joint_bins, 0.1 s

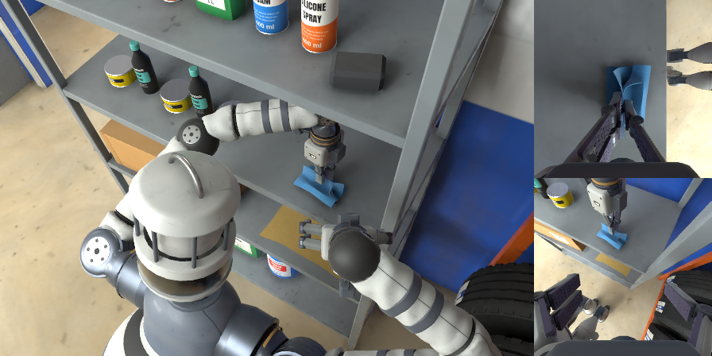R joints 149 62 119 131 -60 -99 53, 285 -177 1081, 51 27 -82, 47 -88 0, 120. L joints 135 -4 82 53 -64 -97 -41, 466 -38 939, -2 0 -100, -99 14 2, 3. Torso joints 386. Camera -88 -312 1836, 44 35 -82, 53 -84 -7

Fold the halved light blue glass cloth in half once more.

128 128 128 128 128 128 128 255 126 127 127 124 129 127 126 42 128
